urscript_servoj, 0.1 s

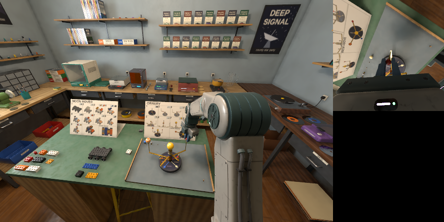R joints -6 22 -1 103 3 48 63, 565 56 176, 10 5 -99, -86 -50 -11, 15. Torso joints 524. Base. Camera 13 155 717, 85 5 -53, 5 -100 0
servoj([-0.1009, 0.3867, -0.0106, 1.8063, 0.0588, 0.8443, 1.0968])
rq_move(221)
set_torso([0.524])
set_base([0.000, 0.000, 0.0000])

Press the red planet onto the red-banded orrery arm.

servoj([-0.0997, 0.3950, -0.0109, 1.8102, 0.0598, 0.8337, 1.0947])
rq_move(255)
set_base([0.000, 0.000, 0.0005])
